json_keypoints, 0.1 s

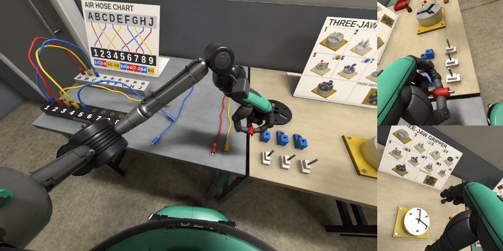R 297 -501 422, 1 0 -100, 86 -51 1, 96, tips 15 -12 123, 21 106 124, 4 106 125, -13 107 122, -28 104 102. L 355 -141 132, -30 -5 -95, -14 99 0, 3, tips 18 -34 106, 21 -57 108, 7 -45 63, -10 -42 56, -22 -41 51. Base. Head 5 48. Camera 127 6 473, 57 6 -82, 8 -100 -1
{"right": {"points": [295.7, -500.7, 542.2, 246.6, -471.2, 421.8, 346.5, -530.0, 422.6], "thumb": [15.0, -12.1, 123.1], "index": [21.1, 105.7, 124.2], "middle": [4.0, 106.3, 125.3], "ring": [-12.5, 106.7, 121.6], "little": [-28.1, 104.4, 102.2]}, "left": {"points": [390.9, -136.0, 246.0, 353.2, -130.2, 131.6, 356.4, -152.6, 131.7], "thumb": [17.7, -33.5, 106.4], "index": [21.2, -57.3, 107.8], "middle": [6.6, -45.2, 62.6], "ring": [-10.4, -42.3, 55.9], "little": [-21.8, -41.4, 51.0]}, "base": [0.0, 0.0, 0.000], "head": [0.083, 0.842]}

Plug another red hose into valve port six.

{"right": {"points": [295.6, -500.5, 542.3, 246.5, -471.1, 421.9, 346.4, -529.9, 422.6]}, "left": {"points": [387.8, -135.4, 305.7, 364.8, -127.5, 187.8, 366.3, -147.4, 187.9], "thumb": [20.8, -51.5, 95.5], "index": [22.3, -40.4, 97.0], "middle": [6.6, -45.3, 62.6], "ring": [-10.5, -42.3, 55.7], "little": [-21.4, -41.4, 51.0]}, "base": [-0.1, 0.0, 0.000], "head": [0.083, 0.840]}
